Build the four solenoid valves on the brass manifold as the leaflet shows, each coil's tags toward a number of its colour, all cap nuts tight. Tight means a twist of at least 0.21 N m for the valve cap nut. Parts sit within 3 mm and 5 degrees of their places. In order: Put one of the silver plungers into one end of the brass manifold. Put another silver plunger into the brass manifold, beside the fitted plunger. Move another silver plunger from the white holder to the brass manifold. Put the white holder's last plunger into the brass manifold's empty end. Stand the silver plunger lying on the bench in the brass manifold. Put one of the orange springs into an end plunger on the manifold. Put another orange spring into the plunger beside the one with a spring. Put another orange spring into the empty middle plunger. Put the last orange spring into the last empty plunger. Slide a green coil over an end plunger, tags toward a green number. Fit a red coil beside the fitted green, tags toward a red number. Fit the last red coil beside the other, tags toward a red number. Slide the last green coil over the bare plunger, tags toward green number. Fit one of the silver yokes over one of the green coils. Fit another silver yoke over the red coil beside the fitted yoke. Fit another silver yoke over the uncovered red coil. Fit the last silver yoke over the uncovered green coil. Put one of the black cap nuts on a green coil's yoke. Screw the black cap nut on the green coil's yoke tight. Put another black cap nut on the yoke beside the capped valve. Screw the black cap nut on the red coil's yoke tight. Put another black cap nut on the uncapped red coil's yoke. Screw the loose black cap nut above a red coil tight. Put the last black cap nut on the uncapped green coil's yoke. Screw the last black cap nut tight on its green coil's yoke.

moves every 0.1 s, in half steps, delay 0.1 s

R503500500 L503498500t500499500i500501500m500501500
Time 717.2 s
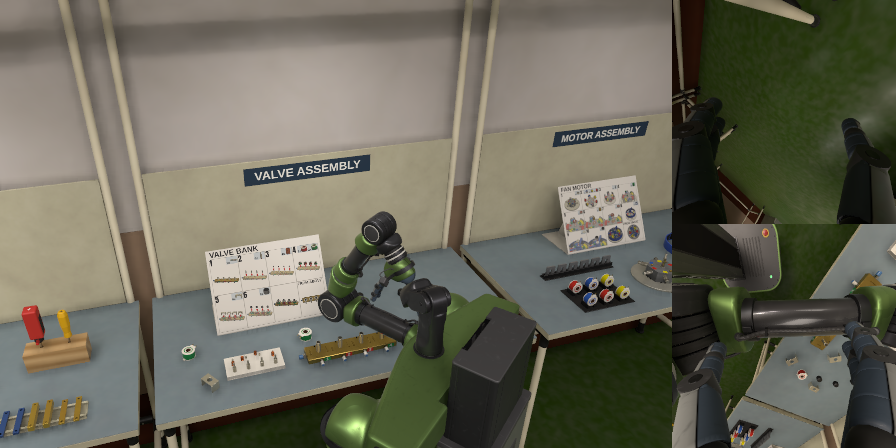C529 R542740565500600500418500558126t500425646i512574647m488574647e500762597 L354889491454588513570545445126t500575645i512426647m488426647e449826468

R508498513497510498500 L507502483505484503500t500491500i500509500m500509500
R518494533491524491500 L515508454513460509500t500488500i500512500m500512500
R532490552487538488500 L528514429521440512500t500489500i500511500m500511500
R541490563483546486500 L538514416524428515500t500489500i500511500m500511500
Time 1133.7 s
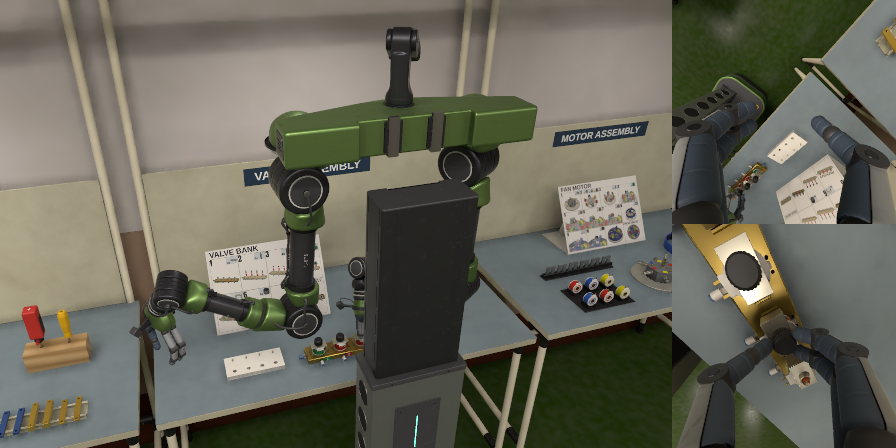C529 R519807617501599517504483599019t500480645i512518646m488517647e584728572 L388746522500600500421500561060t500539645i512462646m488462647e475728539

R500500500500514500500t500524489i500482493m500480492
R500500500500530500500
R500500500500540500500
R499498502500544500500
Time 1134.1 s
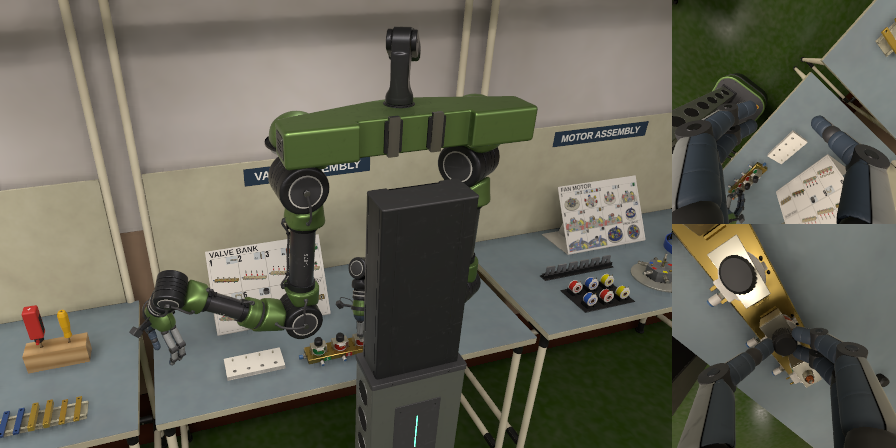C529 R518807617503599516515483597018t500482644i512517646m488516646e584728572 L388746522500600500421500561060t500539645i512462646m488462647e475728539

R499498502502546501500
R499498502502546501500
R500498500502546501500
R500498500500544500500
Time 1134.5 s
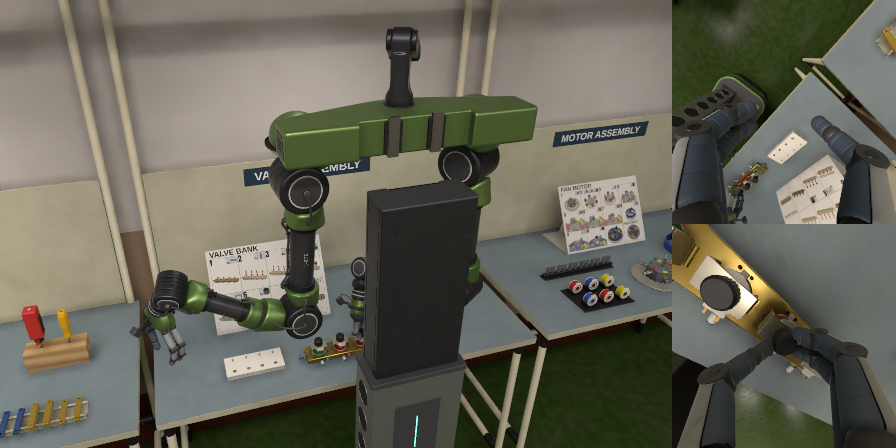C529 R518807617508599515541483589018t500482644i512517646m488516646e586728571 L388746522500600500421500561060t500539645i512462646m488462647e475728539

R500498500500544500500
R502498501500544500500
R502498501502546501500
R502498501502546501500
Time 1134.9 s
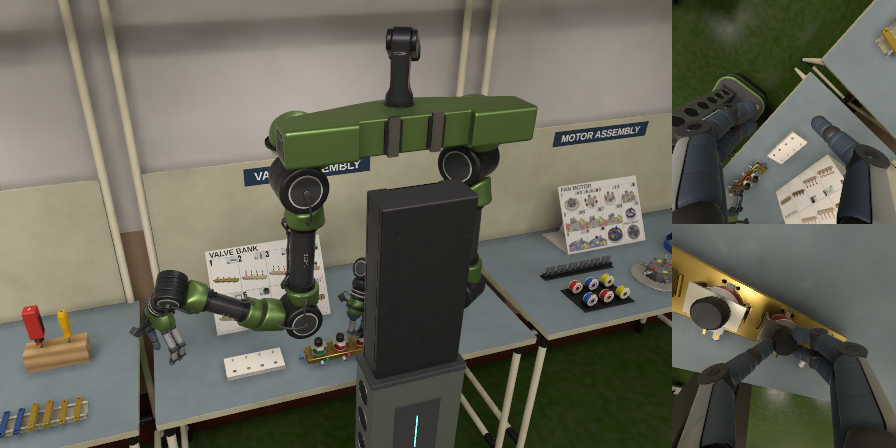C529 R518807617512599512567483573018t500481644i512517646m488516646e587728569 L388746522500600500421500561060t500539645i512462646m488462647e475728539

R502498501502546501500
R502498501500544500500
R502498501500544500500
R500500503500546500500
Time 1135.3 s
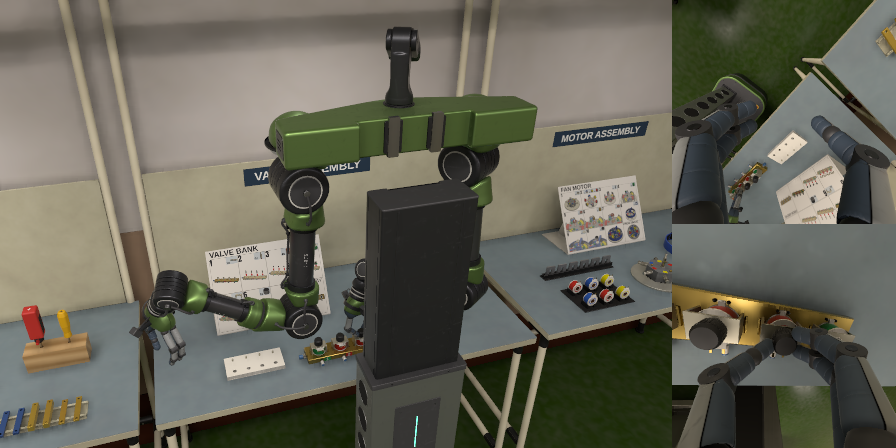C529 R518807617515598509582483554018t500482644i512517646m488516646e589728568 L388746522500600500421500561060t500539645i512462646m488462647e475728539

R500500503502546501500
R500498503502546501500
R502498504502544501500
R502498504500544500500
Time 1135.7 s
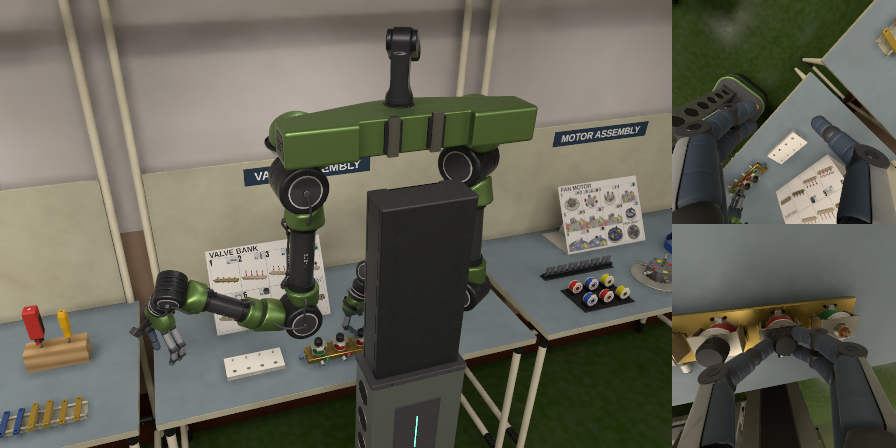C529 R518807617517599505594483529018t500482644i512517646m488516646e590728567 L388746522500600500421500561060t500539645i512462646m488462647e475728539

R503498502500544500500
R502498501500546500500
R503498502502546501500
R503498502502546501500
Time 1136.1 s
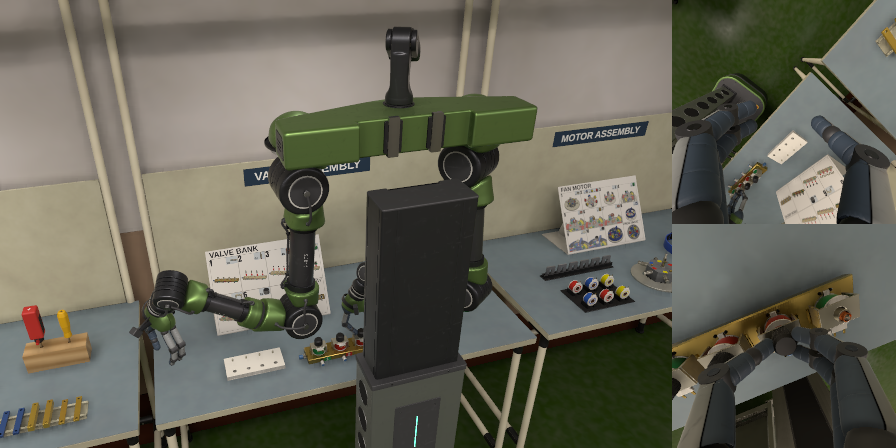C529 R518807617517599499599483499018t500482644i512517646m488516647e592727566 L388746522500600500421500561060t500539645i512462646m488462647e475728539

R503498502501546498500
R502498501501546498500
R502498501500546500500
R502498501502542501500
